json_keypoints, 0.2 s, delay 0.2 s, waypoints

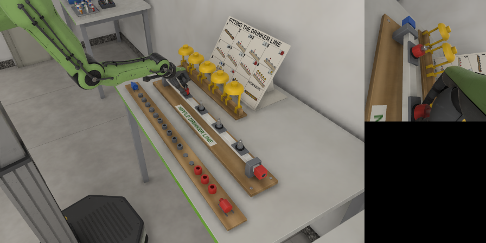R 587 -91 95, 29 -34 -89, 76 65 0, 9, tips 15 29 124, 15 65 125, 7 43 70, -10 40 62. Base. Camera -48 -939 786, 45 63 -63, 78 -62 -7
{"arm": {"points": [551.4, -50.2, 202.1, 575.4, -100.7, 95.0, 597.8, -81.5, 95.0], "thumb": [15.1, 29.5, 124.3], "index": [15.0, 64.6, 125.2], "middle": [6.8, 43.3, 69.9], "ring": [-9.8, 40.4, 61.5]}, "base": [0.0, 0.0, 0.000]}

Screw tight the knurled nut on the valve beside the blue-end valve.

{"arm": {"points": [569.1, -61.1, 210.3, 578.8, -96.5, 95.6, 595.9, -86.1, 95.6], "thumb": [20.6, 68.0, 105.6], "index": [23.3, 25.4, 104.6], "middle": [6.9, 43.3, 65.4], "ring": [-9.8, 41.0, 57.6]}}
